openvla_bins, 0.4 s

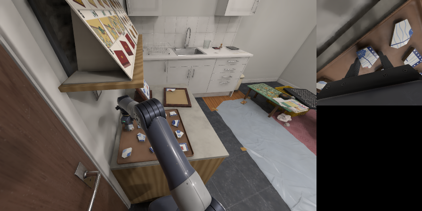R -205 148 843, 0 77 63, 23 -62 75, 56. Base. Camera 1492, 0 -77 -63

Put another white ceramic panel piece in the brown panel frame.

128 121 123 128 128 128 106 128 128 128
